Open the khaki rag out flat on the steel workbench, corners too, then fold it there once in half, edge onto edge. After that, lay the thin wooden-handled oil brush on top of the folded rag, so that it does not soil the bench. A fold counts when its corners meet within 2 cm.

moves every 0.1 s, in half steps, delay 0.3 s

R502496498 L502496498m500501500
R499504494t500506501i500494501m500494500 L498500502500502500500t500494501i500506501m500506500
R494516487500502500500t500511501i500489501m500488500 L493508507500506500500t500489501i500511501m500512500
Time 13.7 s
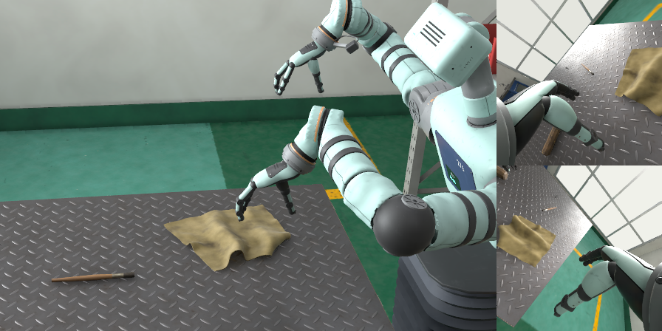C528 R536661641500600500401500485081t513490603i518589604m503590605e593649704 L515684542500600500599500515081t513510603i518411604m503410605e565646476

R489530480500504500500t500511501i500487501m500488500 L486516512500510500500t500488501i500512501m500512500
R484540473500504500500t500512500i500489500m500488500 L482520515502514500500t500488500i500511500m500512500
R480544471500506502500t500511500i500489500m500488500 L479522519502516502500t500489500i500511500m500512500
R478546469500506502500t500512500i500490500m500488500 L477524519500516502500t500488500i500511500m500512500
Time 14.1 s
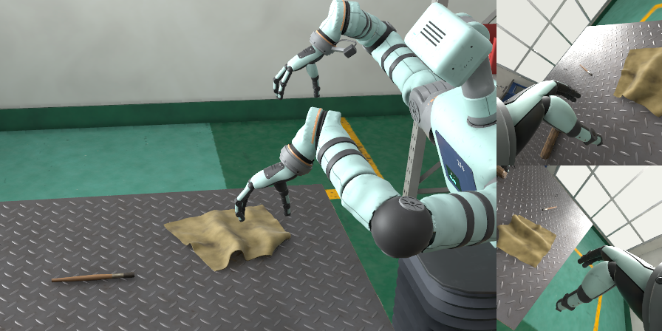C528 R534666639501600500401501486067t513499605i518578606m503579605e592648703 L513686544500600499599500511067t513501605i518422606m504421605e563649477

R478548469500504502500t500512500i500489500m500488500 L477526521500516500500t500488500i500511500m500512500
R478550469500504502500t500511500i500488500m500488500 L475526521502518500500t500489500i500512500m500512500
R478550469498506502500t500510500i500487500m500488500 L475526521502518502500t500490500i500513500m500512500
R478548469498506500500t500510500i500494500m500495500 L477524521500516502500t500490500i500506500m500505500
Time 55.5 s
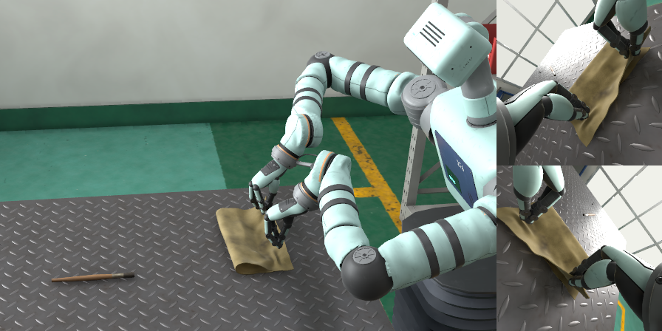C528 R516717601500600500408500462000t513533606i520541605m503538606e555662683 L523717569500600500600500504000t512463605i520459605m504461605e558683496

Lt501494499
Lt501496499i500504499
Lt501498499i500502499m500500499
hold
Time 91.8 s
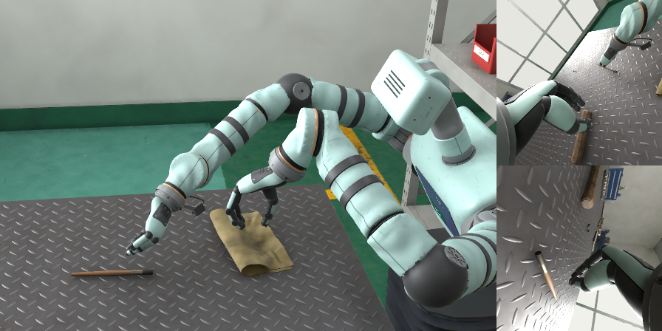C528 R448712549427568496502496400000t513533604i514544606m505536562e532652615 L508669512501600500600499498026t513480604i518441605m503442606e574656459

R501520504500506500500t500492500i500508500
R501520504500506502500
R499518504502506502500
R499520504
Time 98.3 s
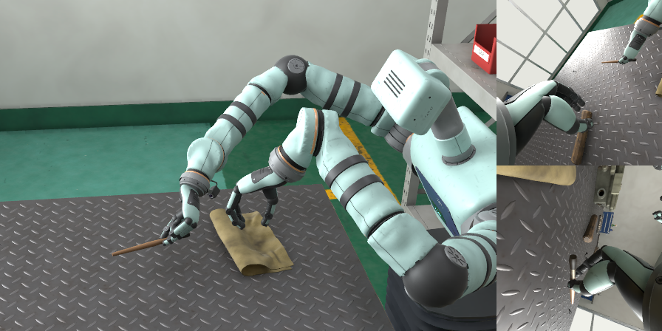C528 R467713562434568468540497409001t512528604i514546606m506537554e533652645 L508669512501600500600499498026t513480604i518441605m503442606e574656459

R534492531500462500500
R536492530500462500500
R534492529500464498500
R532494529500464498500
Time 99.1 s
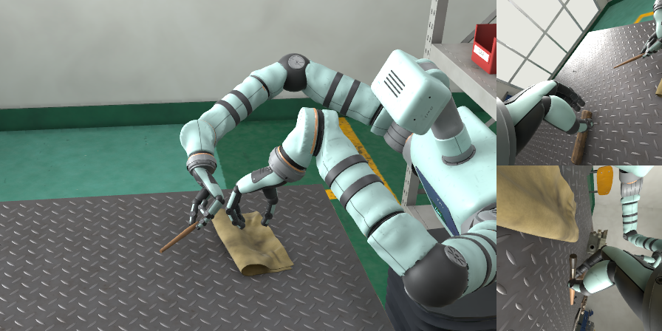C528 R481711573458568440580497440001t513529604i514546606m506538553e534654653 L508669512501600500600499498026t513480604i518441605m503442606e574656459

R525498522502462498500
R525498520502462500500
R526498518500464500500
R524498516500464500500e487512466
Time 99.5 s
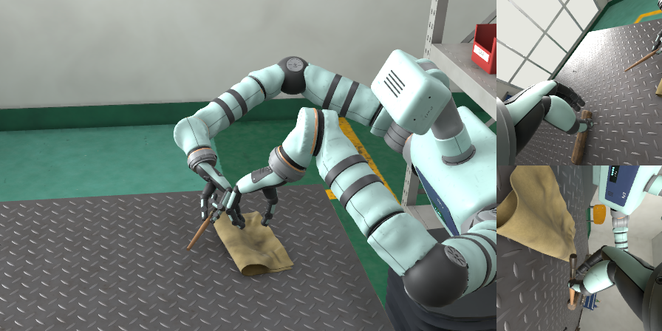C528 R488710578476568430594496465001t513529604i514546606m506538553e534656653 L508669512501600500600499498026t513480604i518441605m503442606e574656459

R522500515500464500500e485512461
R526502516500470498500
R541512522500482498500
R552522530t500509497i501490496
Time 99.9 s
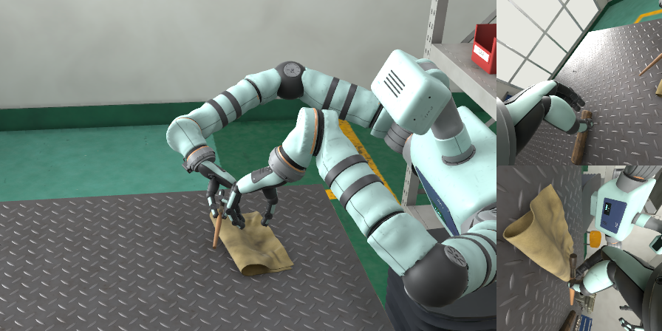C528 R493710582496568427600497492001t513529604i514546606m506538553e532658649 L508669512501600500600499498026t513480604i518441605m503442606e574655459

R549532525t500507498i501491497
R536540515t501509497i502490496
R523540507t501510497i502489496
R518534503t501509497i502490496
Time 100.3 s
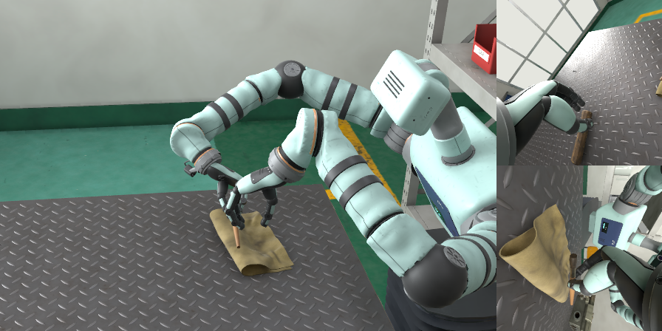C528 R501713587507568427600496507001t513529604i514546606m506538553e533657652 L508669512501600500600499498026t513480604i518441605m503442606e574656459

R514526502t501506499i501494498
R512516502t501505499m500499501
Rm500499502
Ri500493498
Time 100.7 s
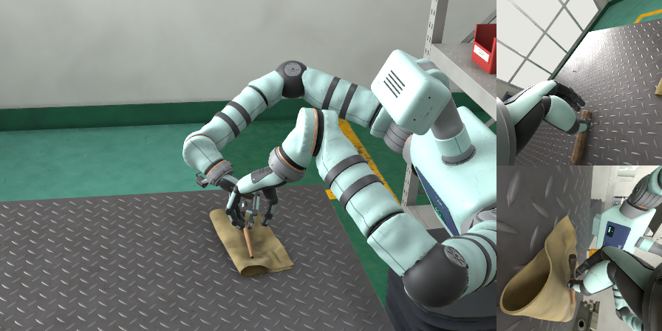C528 R507723589508568427600496507001t512528604i514546606m506538553e534660656 L508669512501600500600499498026t513480604i518441605m503442606e574656459

Rm500500502
hold
hold
hold
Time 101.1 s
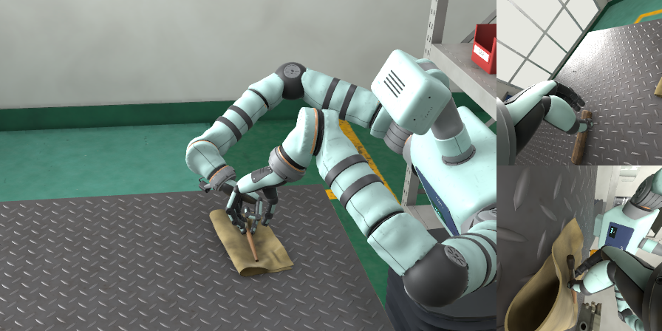C528 R508725590508568427600496507001t513528605i514546606m506537555e534661657 L508669512501600500600499498026t513480604i518441605m503442606e574656459

hold
R502498498
hold
hold
hold
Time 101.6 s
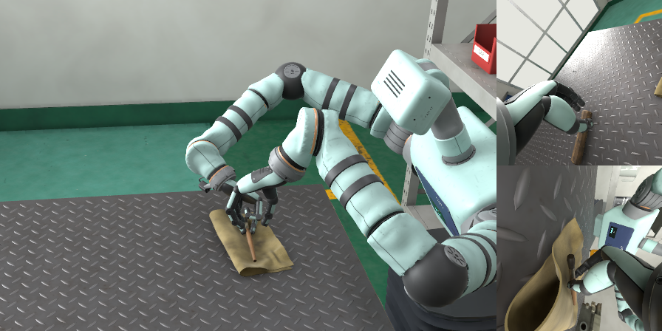C528 R508725589508568427600496507001t513528605i514546606m506537556e534661656 L508669512501600500600499498026t513480604i518441605m503442606e574656459

Ri501494498m500500501
Rt500501499i500501499m500499503
Rt500496500i499508500m500500505
Rt500495500i499510500m500500505
Rt500494500i499510499m500500502
Rt500497500i500505500m500500502
Ri500502500
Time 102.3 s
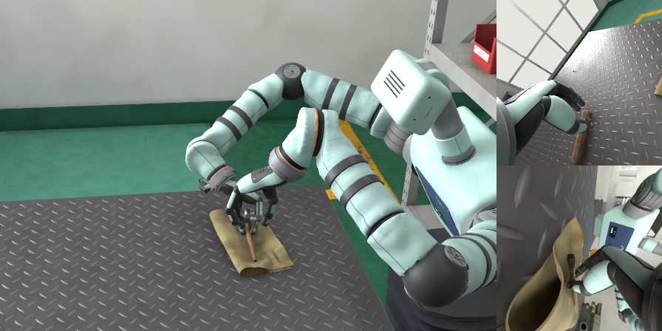C528 R508725589508568427600496507005t512526604i513550606m506537560e534661656 L508669512501600500600499498026t513480604i518441605m503442606e574656459

hold
R502490500
R502478502e499490492
R501464508
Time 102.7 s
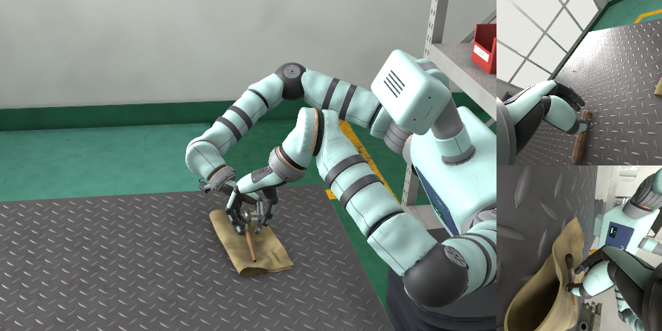C528 R508725589508568427600496507012t512522604i513557606m506537562e534661656 L508669512501600500600499498026t513480604i518441605m503442606e574656459

R500450512
R497440520500504500500
R494432529500512500500
R491432537500518500500
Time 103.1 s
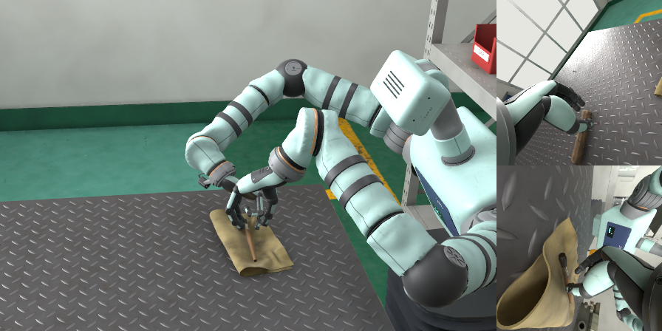C528 R508721590508568427600496507012t512522605i513557606m506537562e535658657 L508669512501600500600499498026t513480604i518441605m503442606e574656459

R488436539500520500500
R489444537500520500500e523484526
R491450533500518500500e519484519
R492458529500514500500
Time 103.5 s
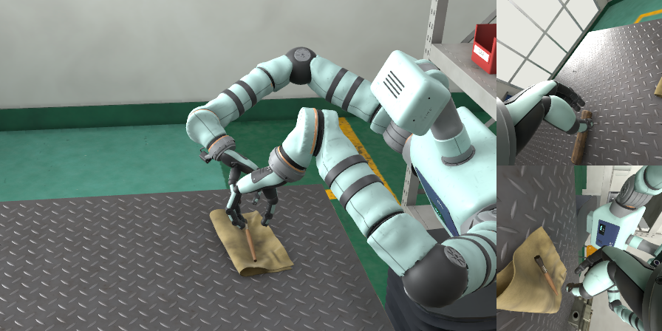C528 R506707596501568427600496498012t512522605i513557606m506537562e540653664 L508669512501600500600499498026t513480604i518441605m503442606e574656459

R493466523500512500500
R496474516500508500500
hold
hold
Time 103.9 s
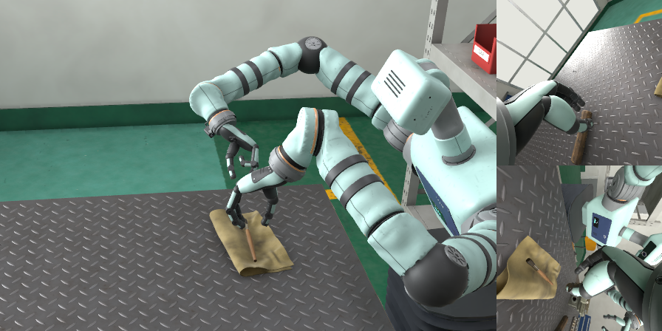C528 R503697604491568427599497484012t512522605i513557606m506537562e546649670 L508669512501600500600499498026t513480604i518441605m503442606e574656459

hold
hold
hold
hold
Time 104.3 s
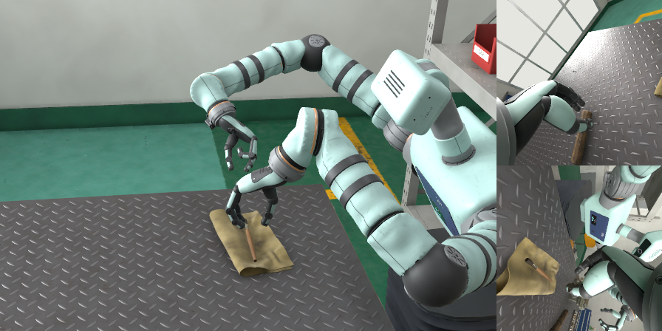C528 R502694606488568428598496481012t512522605i513557606m506537562e547648672 L508669512501600500600499498026t513480604i518441605m503442606e574656459

hold
hold
hold
hold
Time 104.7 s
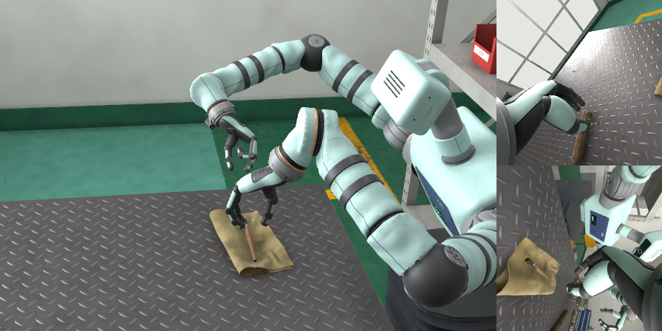C528 R502694606489568428598496481012t512522605i513557606m506537562e547648672 L508669512501600500600499498026t513480604i518441605m503442606e574656459

hold
hold
hold
hold
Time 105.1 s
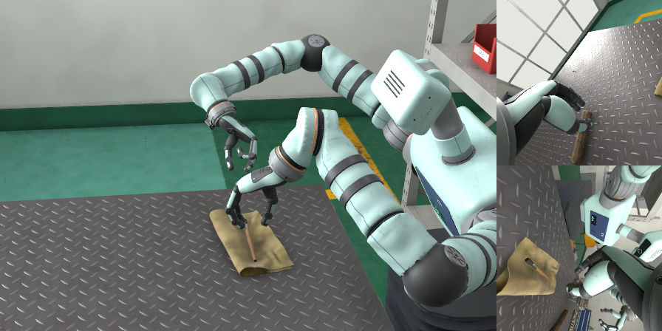C528 R502694606489568428598496481012t512522605i513557606m506537562e547648672 L508669512501600500600499498026t513480604i518441605m503442606e574656459

done
